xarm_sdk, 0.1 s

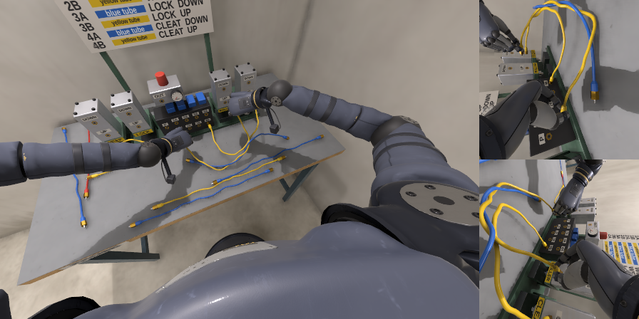R 600 -159 152, 69 -4 -72, 6 100 0, 0, tips 12 37 123, 18 58 125, 6 45 63, -10 42 56, -22 42 51. L 581 84 67, 67 18 -72, -25 97 0, 1, tips 22 -34 125, 16 -56 125, 7 -45 62, -10 -43 56, -22 -42 51. Base. Camera 116 -21 598, 50 -16 -85, -30 -95 0
right.set_servo_cartesian([599.9, -159.5, 151.9, 179.7, 43.6, 176.2])
right.set_gripper_position(0)
right.move_thumb(11.7, 37.0, 123.5)
right.move_index(17.6, 58.3, 125.2)
right.move_middle(6.1, 45.1, 63.1)
right.move_ring(-10.4, 42.4, 56.0)
right.move_little(-21.9, 42.1, 50.9)
left.set_servo_cartesian([580.6, 84.4, 67.2, 179.7, 43.8, -165.5])
left.set_gripper_position(12)
left.move_thumb(21.6, -34.4, 124.6)
left.move_index(16.1, -56.4, 125.0)
left.move_middle(6.7, -45.2, 62.4)
left.move_ring(-10.4, -42.7, 55.9)
left.move_little(-21.9, -41.6, 51.0)
base.move(0.0, 0.0, 0.0)

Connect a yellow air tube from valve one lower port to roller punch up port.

right.set_servo_cartesian([606.1, -148.9, 148.7, 179.4, 43.1, 181.6])
right.move_thumb(17.3, 56.1, 116.4)
right.move_index(19.4, 39.4, 117.1)
right.move_middle(6.0, 45.1, 63.0)
right.move_ring(-10.6, 42.6, 55.9)
right.move_little(-21.5, 42.1, 50.7)
left.set_servo_cartesian([587.2, 80.1, 63.9, 180.0, 43.1, -170.8])
left.set_gripper_position(0)
left.move_thumb(19.6, -47.4, 120.6)
left.move_index(17.1, -47.4, 122.0)
left.move_middle(6.6, -44.5, 62.7)
left.move_ring(-10.6, -43.0, 55.7)
left.move_little(-21.5, -41.6, 51.1)
